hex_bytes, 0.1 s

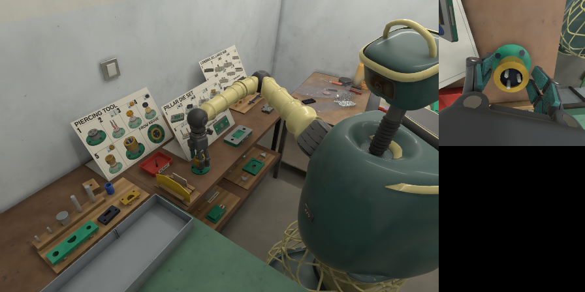R -88 808 888, 0 100 0, 51 0 -86, 74. Base. Camera 866, 0 63 78, 100 0 0

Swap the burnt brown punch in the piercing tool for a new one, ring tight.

7FC7F97FB7FE8027F6B28800800800
